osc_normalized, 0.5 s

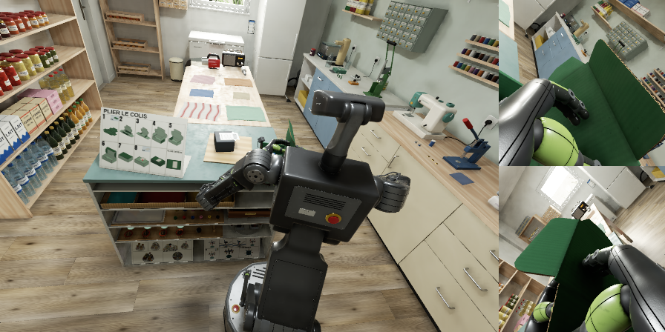R 418 78 1033, 15 99 -1, 99 -15 0, 96, tips 16 -8 123, 21 106 124, 4 107 125, -13 107 122, -28 104 102. L 469 103 1034, 26 -97 1, -97 -26 0, 59, tips 16 3 125, 21 -71 126, 4 -71 126, -17 -142 101, -37 -122 87. Base. Camera -583 192 1701, 77 7 -63, 19 -97 12

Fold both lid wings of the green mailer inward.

[0.000, 0.000, 0.000, 0.000, 0.000, 0.000, -1.00, 0.007, -0.002, -0.002, 0.000, 0.000, 0.000, -0.004, -0.004, -0.001, 0.000, 0.000, 0.000, 0.000, 0.000, 0.000, 0.000, 0.000, 0.000, 0.000, 0.000, 0.000, -0.14, 0.005, -0.033, 0.011, 0.000, 0.000, 0.000, 0.000, 0.000, 0.000, 0.000, 0.000, 0.000, 0.000, 0.000, 0.000, 0.000, 0.000, 0.000]
